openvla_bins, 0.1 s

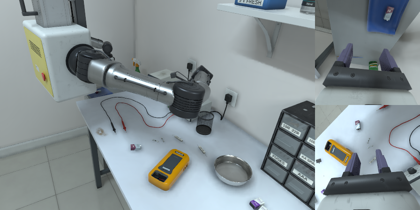R 87 -3 1048, -64 73 23, -11 -39 92, 42. L -368 -266 1716, -4 86 50, -58 -43 69, 71. Base. Camera 1470, 4 -87 -50

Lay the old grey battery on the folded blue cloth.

done
